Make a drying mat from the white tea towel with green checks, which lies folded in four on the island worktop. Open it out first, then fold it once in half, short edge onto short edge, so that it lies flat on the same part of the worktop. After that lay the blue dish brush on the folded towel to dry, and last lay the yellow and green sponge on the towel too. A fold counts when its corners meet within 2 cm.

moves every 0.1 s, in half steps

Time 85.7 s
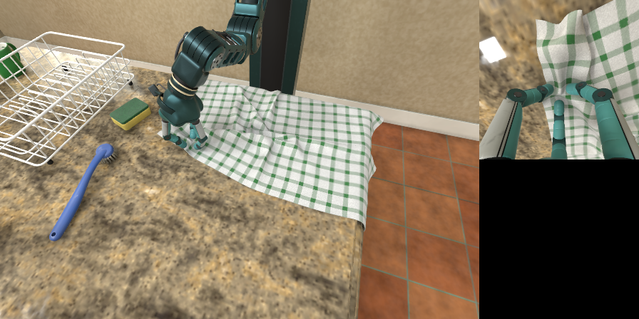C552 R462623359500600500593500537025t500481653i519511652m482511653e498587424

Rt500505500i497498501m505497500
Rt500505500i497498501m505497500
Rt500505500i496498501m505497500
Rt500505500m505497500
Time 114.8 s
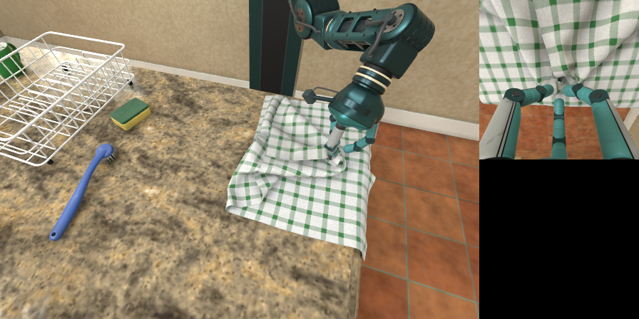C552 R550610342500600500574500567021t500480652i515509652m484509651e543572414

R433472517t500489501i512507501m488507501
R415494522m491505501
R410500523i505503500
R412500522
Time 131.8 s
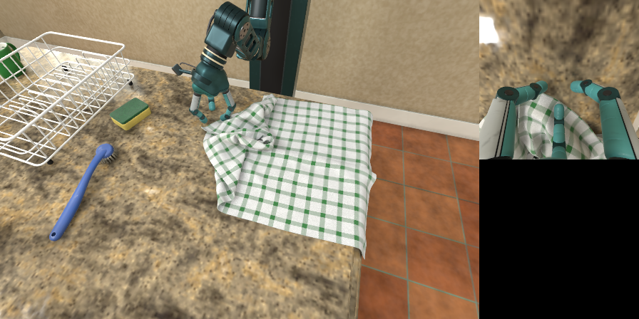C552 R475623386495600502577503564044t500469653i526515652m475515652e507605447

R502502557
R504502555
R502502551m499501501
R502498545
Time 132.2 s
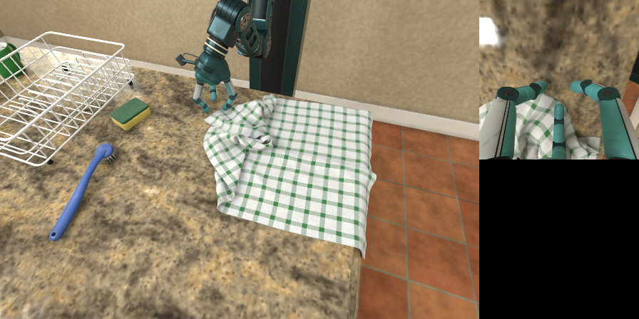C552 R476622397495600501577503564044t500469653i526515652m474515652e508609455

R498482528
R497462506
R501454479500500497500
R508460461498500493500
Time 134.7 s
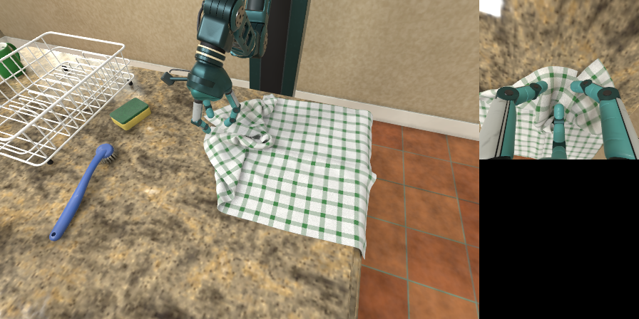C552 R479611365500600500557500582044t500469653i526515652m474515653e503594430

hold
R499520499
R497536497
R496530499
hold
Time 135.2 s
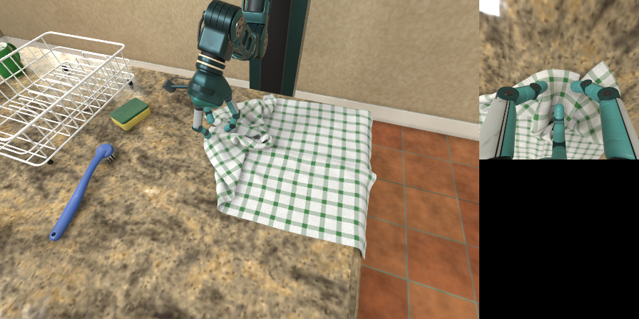C552 R478616365500600500557500582044t500469653i526515652m474515653e503595432

hold
R500504500
R500520500
R500536500
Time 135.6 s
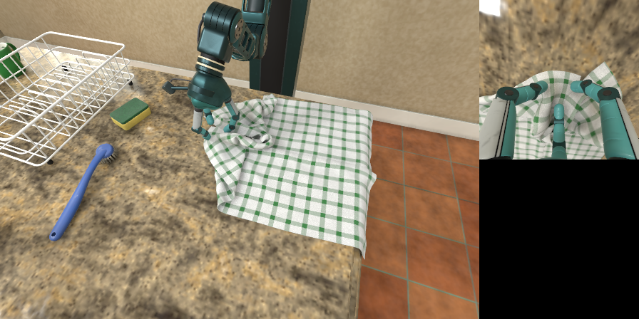C552 R478618365500600500557500582044t500469653i526515652m474515653e503596433

R500536500
R500526500
R500514500
hold
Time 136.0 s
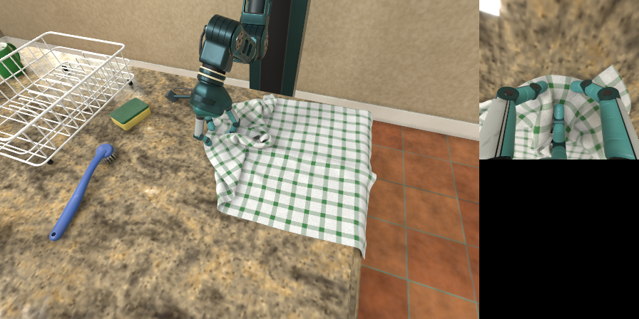C552 R478623365500600499557500582044t500469653i526515652m475515652e504597435

hold
Rm499501500
Rt500503500i498499500m502499500
Rt500506500i496498500m504498500
R500506500
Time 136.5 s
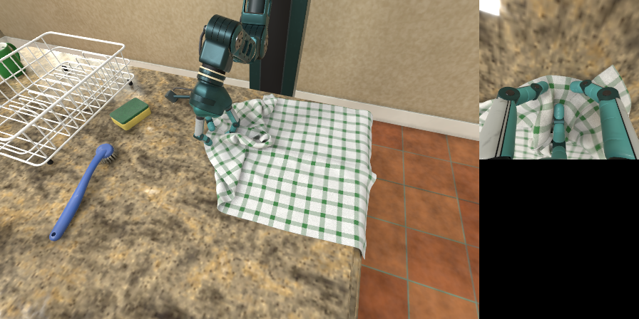C552 R478623365501600499557500582040t500472653i525514652m476514652e504597435

Rt500506499i496498500
Rt500505500i496498500m503498500
Rt500505500i496498500m503498500
Rt500504500i496498500
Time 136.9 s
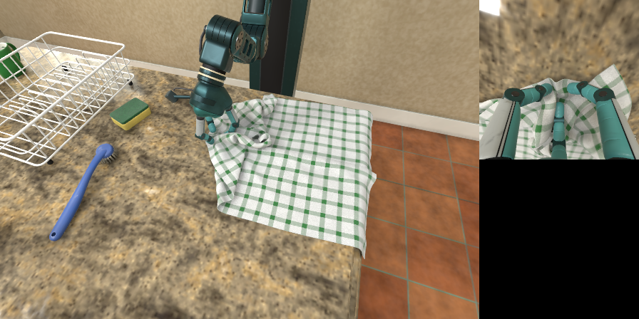C552 R478623365500600499557500582030t500479652i520512652m478512652e504597435

Rt500505500i496498500m503498500
Rt500505500i496498500m503498500
Rt500505500i496498500
Rt500505500i496498500m503498500
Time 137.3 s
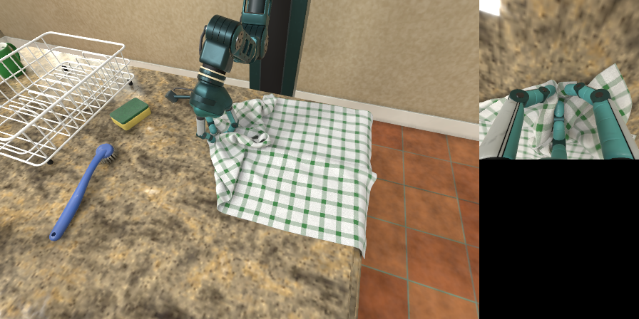C552 R478623365500600499557501582021t500485652i516509652m481511652e504597435

Rt500505500i496498500m503498500
Rt500505500i496498500m503498500
Rt500505500i496498500m504498500
Rt500505500i496498500
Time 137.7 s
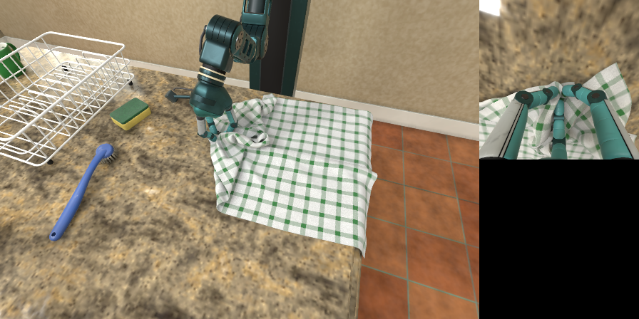C552 R478623365500600499557501582013t500490653i513508653m483510652e504597435

Rt500505500i495497500m504498500
Rt500506500m504498500
Rt500504499i499500499m504498500
Rt500501499m504498500
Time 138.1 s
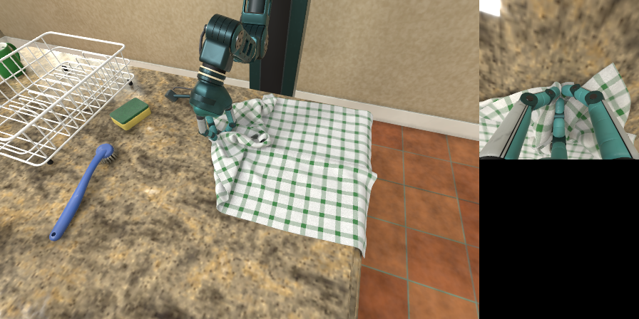C552 R478622365500600499557501582008t500493654i512507654m487508652e504597435

Rm504497500
Rm505497500
Rm505497500
Rm505497500
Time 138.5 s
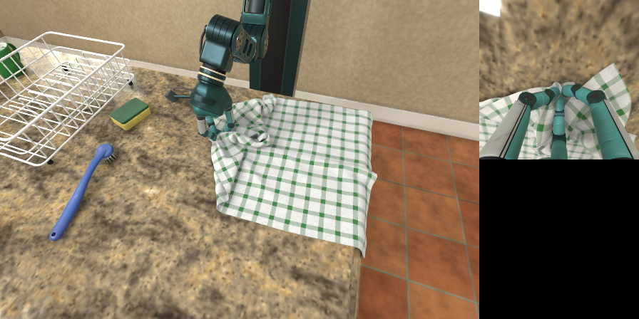C552 R478623365500600499557501582006t500492653i513507653m490506654e504597435

Rt500507496i492496496m508495495
Rt500518490i479488487m521488485
Rt500528481i469482475m532481472
Rt500530479i466481471m535480468
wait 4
R489482498503504500500
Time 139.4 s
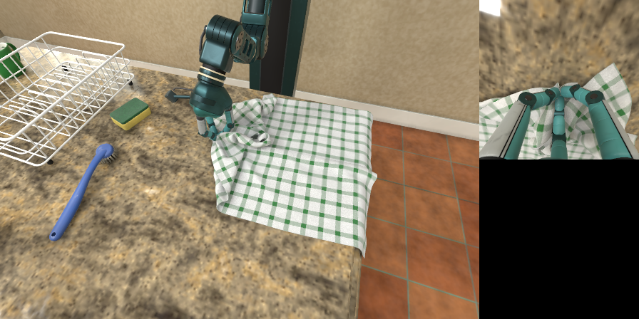C552 R478623365500600499557501582002t500493652i510506651m491505652e504597435

R479456494503506500500
R468428484500508500500
R468422484500508500500
R477446490500506500500
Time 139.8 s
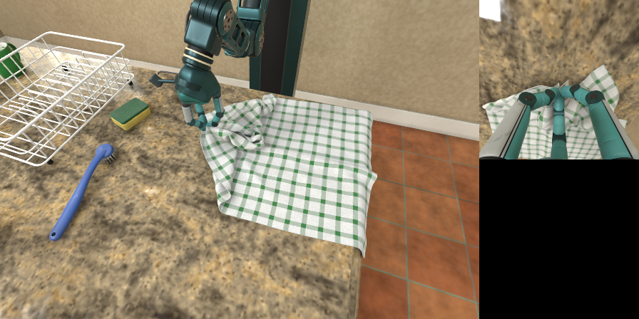C552 R472609362500600500562500578002t500493652i510506651m492505652e500591428

R491478498
hold
hold
hold
hold
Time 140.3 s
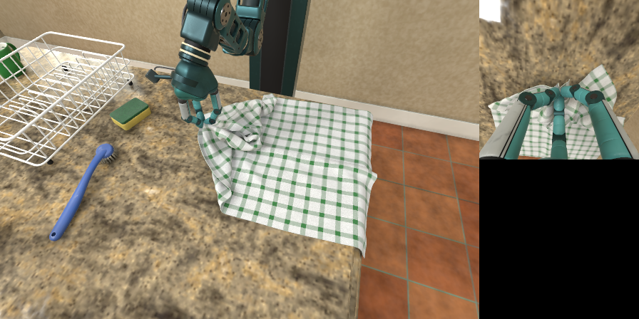C552 R471608362500600500562500578002t500494652i510506651m492505652e499589426

R487482491500502500500
R474464481500504500500
R461444472500506500500
R455436466500506500500
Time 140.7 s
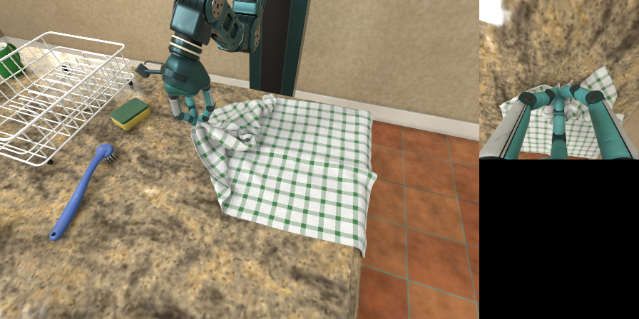C552 R468603360500600500564500577002t500494652i510506651m492505652e496584422

R451428465499506501500
R451428465499506501500
R451428465500508500500
R453430465500508500500
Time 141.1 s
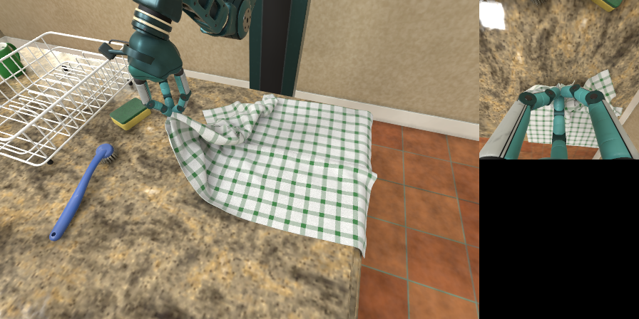C552 R457587351500600500568500574002t500494652i510506651m492505652e489569414

R461442472
R471458478499504501500
R485476489
R496490496
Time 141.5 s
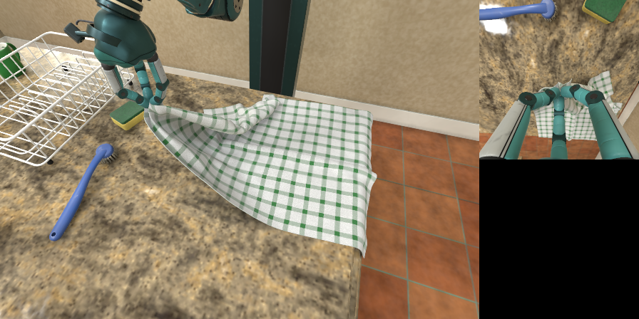C552 R451579347500600500570500572002t500494652i510506651m492505652e485557410

hold
hold
hold
hold
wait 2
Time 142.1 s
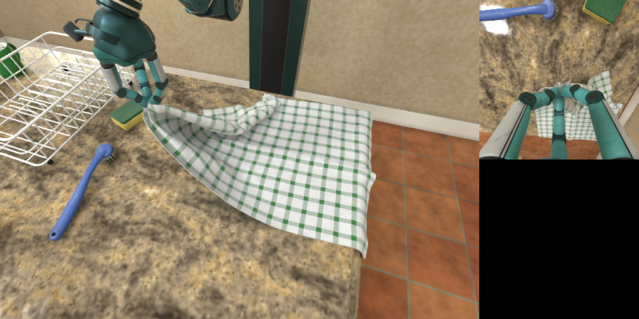C552 R451578347500600500570500571002t500494652i510506651m492505652e485557410

R492516500500502500500
R480534498
R472550498500504500500
R469556496500506500500
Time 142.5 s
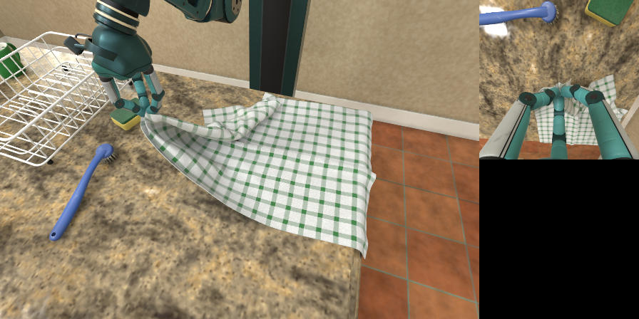C552 R447585346500600500571500570002t500494652i510506651m492505652e484559411

R466560496500506500500
R467558497500504500500
R473548497499504501500
R480538498499504501500
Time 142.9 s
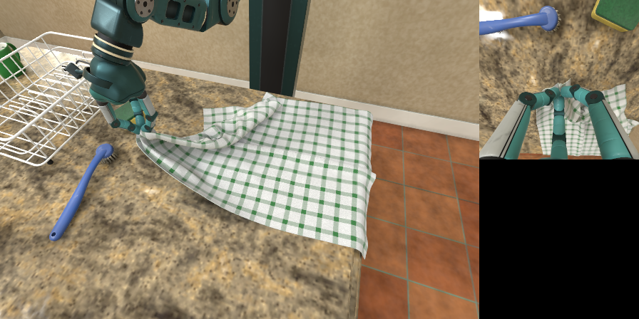C552 R441596346500600500574500568002t500494652i510506651m492505652e482561413

R487520499
R494508500
hold
hold
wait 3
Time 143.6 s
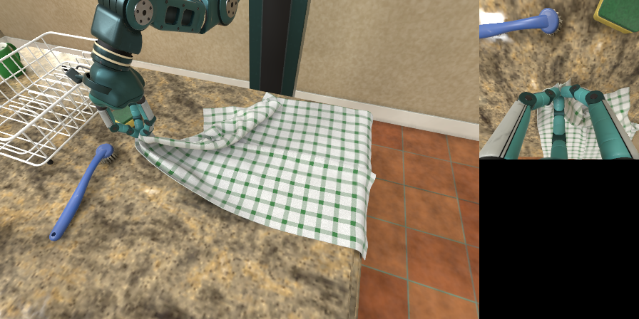C552 R440598346500600500574500567002t500494652i510506651m492505652e482561413

R518486492500496500500
R539470484500492500500
R557454477500490500500
R565450473500488500500
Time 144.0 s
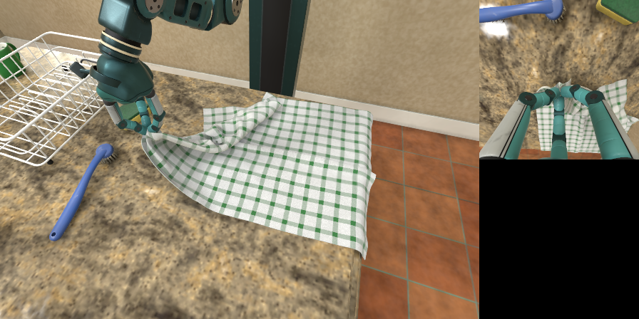C552 R446593343500600500571500571002t500493652i510506651m492505652e485560411

R574450470499488499500
R579458467497488500500
R584466466496490502500
R586474466496490502500
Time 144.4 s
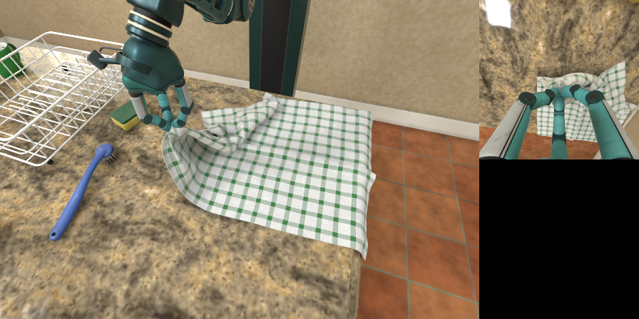C552 R464584335499600498564502577002t500493652i510506651m492505652e492557407

R591480464494490500500
R593486464493490502500
R592492465492492500500
R589500465492492500500
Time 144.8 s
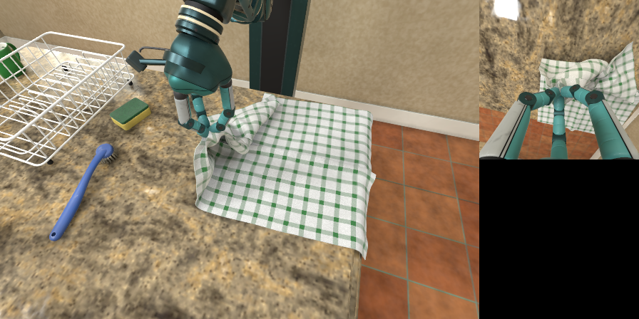C552 R480581329499600493560506580002t500493652i510506651m492505652e503556404

R588508464492492500500
R586514466492492500500
R585522467493494499500
R582526467493494499500
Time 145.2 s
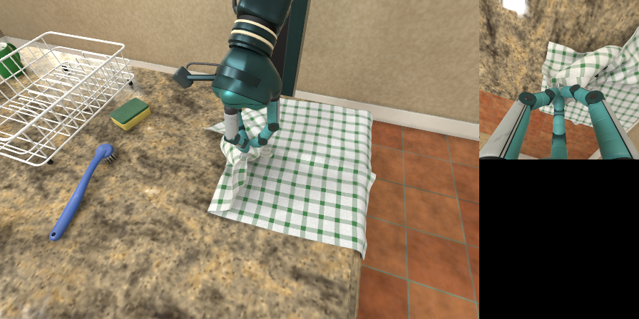C552 R498584322499599488555511583002t500493652i510506651m492505652e513557403

R578532469492494500500
R573536472492494500500
R567542475492494500500
R563546476493492499500
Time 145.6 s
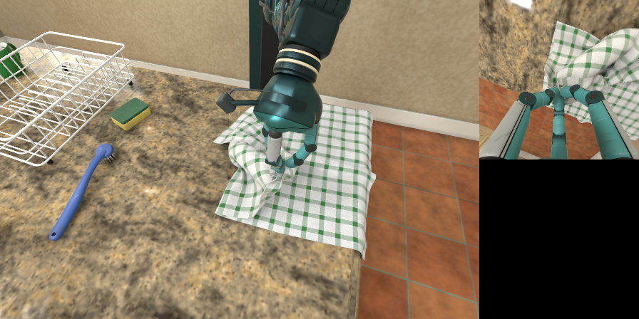C552 R515592315500598482551516584002t500493652i510506651m492505652e521558403

R556548478493492499500
R549550480493492499500
R547552481492492500500
R546552483492492500500
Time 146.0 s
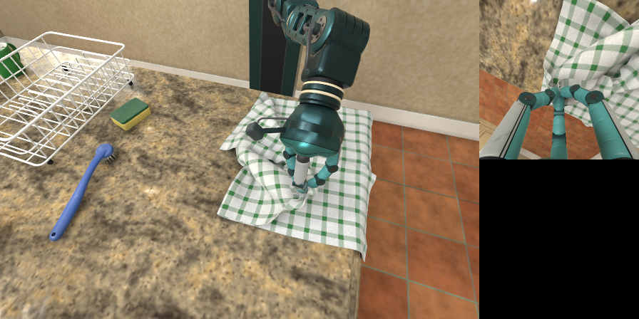C552 R525603311501597477546520586002t500493653i510506651m492505652e526559404

R542548484493494499500
R533540487493494499500
R521522492
hold
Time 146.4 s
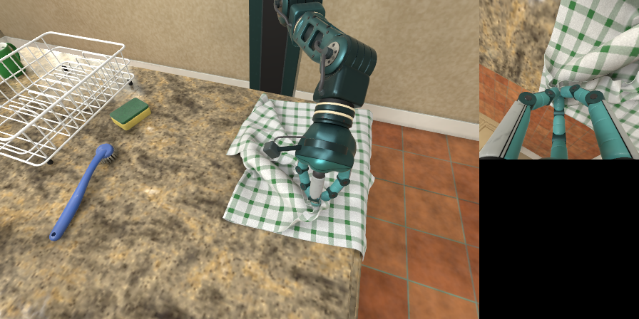C552 R531610309502597474544522587002t500493653i510506651m492505652e529560404

hold
hold
hold
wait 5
R510508493493498499500
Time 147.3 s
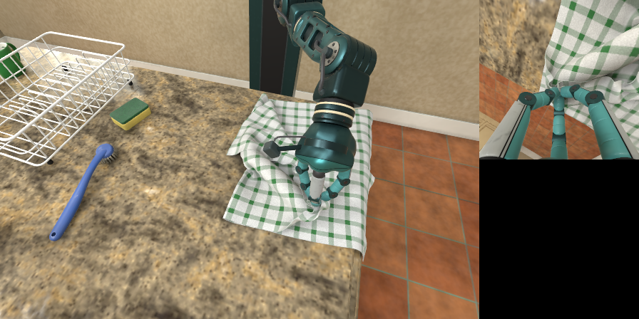C552 R531609309502597474544523587002t500493653i510506651m492505652e529560404

R519518485484498499500
R526524481480496498500
R528522479477496498500
R525522479477496498500
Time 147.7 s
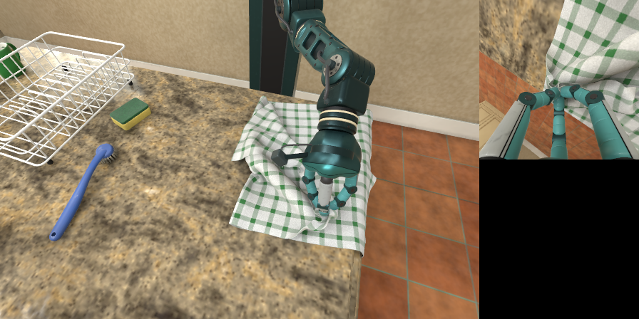C552 R536613305504593462542533585002t500493653i510506651m492505652e530564406

R523522481477496498500
R523522481479496497500
R523520484480498498500
R515514490487498499500
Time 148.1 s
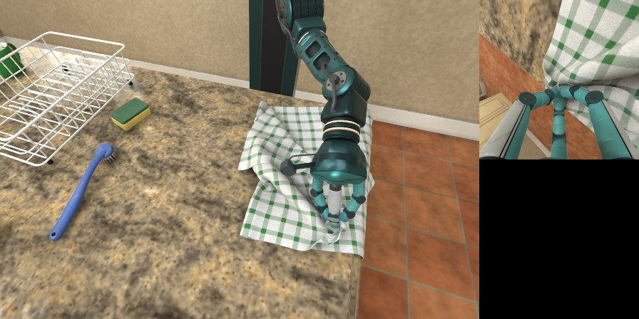C552 R540617300506586449541544580002t500493653i510506651m492505652e532567408

R507504495
hold
hold
hold
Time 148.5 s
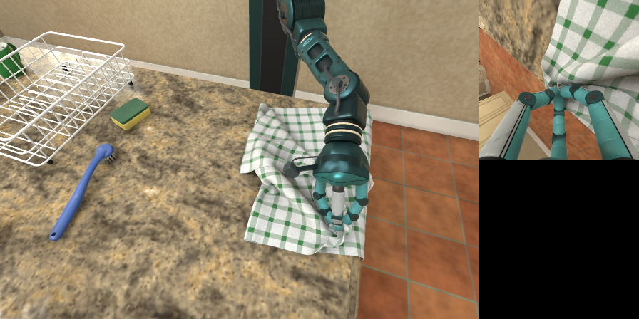C552 R541618300507585447540546579002t500493653i510506651m492505652e532567408

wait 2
Rt500529479i469482473m533481470
Rt500518487i478487483m523487481
Rt500495497i499500496m500500495
Rt500479500i515509501m483510500
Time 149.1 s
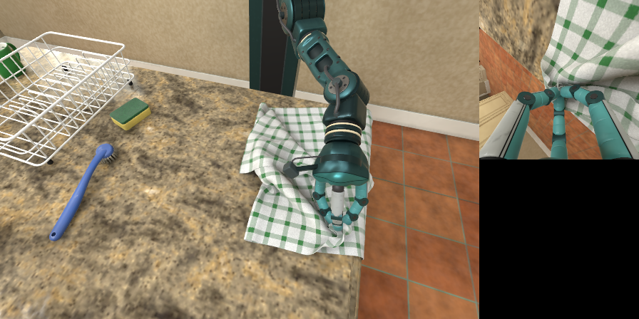C552 R541618300507585447540546579003t500492651i510506650m491505651e532567408

Rt500475501i519511502m480512501
Rt500479502i518511504m481511503
Rt500492500i508505501m491505501
Rt500499500m498501500
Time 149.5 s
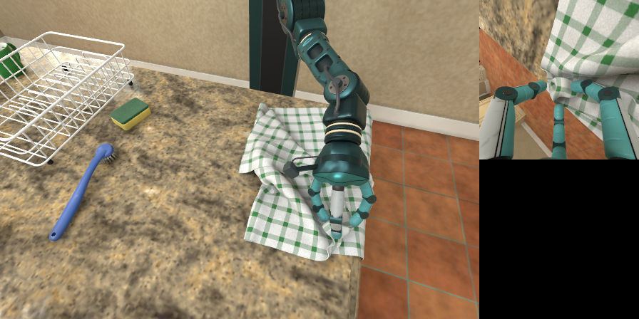C552 R541618300507585447540546579048t500467652i527516652m472516652e532567408

hold
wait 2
R498476509510500501500
R498452517520500502500
R498432531527500503500
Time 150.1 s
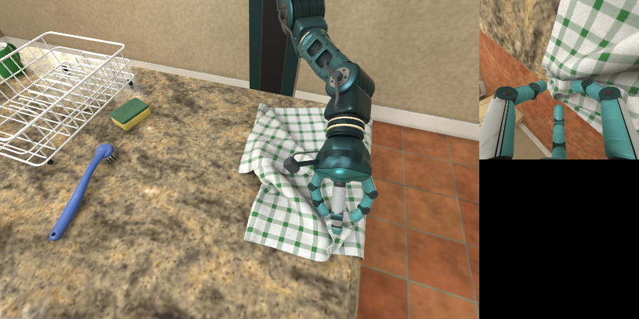C552 R541613301506588452540542582047t500468652i528516652m473516652e532567408

R502432548531498504500t500497500i503502500m497502500
R508450573534496504500
R512474596531496504500t500497500
R513496613527496503500t500496500i503502500m497502500
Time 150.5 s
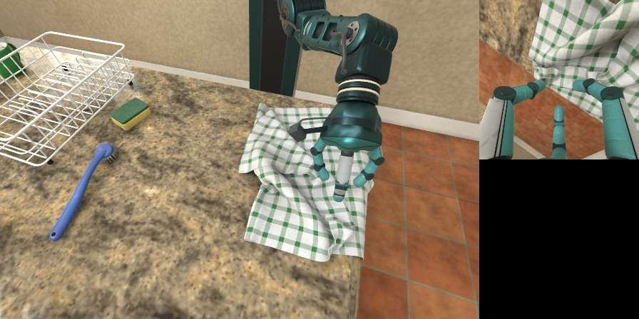C552 R542603316504596472538524589053t500466652i530517652m470517652e533570410

R514502617523498502500
R516504618520500502500t500497500i502501500m497501500
R516504615517502502500
R516508613517504502500
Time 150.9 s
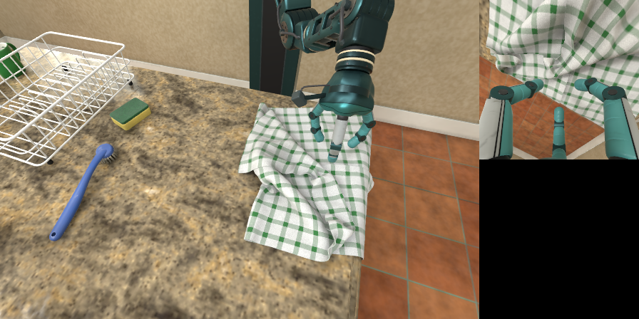C552 R545604340503599484537514592059t500462652i533519652m467519652e535583420

R513514610517506502500
R514528600517506502500
R510538586517504502500
R508540565514502502500
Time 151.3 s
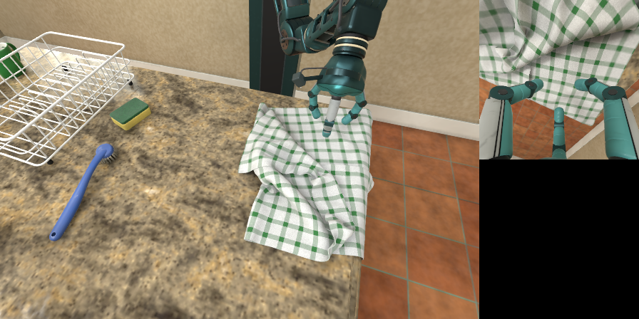C552 R548608360501600495539504592060t500462652i533519652m467519652e537592429

R506534546511502502500
R504522525
R502508510504500501500
hold
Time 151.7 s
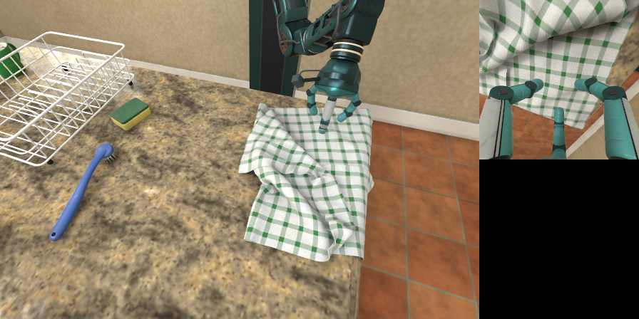C552 R549613367500600500539500592060t500462652i533519652m467519652e537595433

hold
hold
R499516499
R499532499
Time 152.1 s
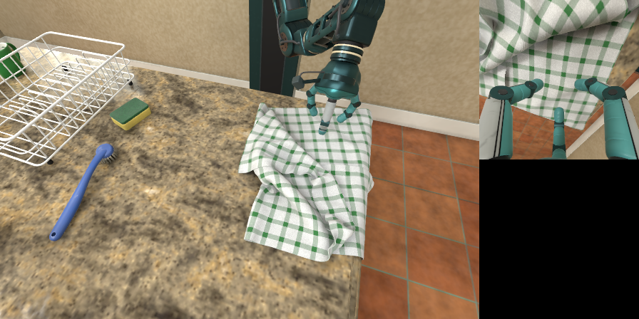C552 R549614367500600500539500592060t500462652i533519652m467519652e537595433

R499542501
R499540501
R500534500
R500524503
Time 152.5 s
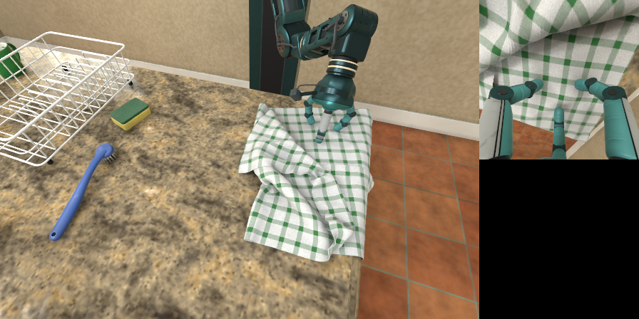C552 R549622367500600500539500592060t500462652i533519652m467519652e536597436

R501512514
R501504525
R503504532
R503504535i501501501
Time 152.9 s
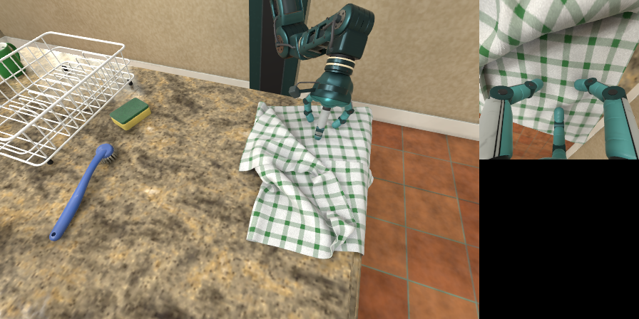C552 R549623371500600500539500592059t500462652i532518652m467519652e535600439

R503504535i502501501
R501504534
R501504523m499500501
Ri503502501
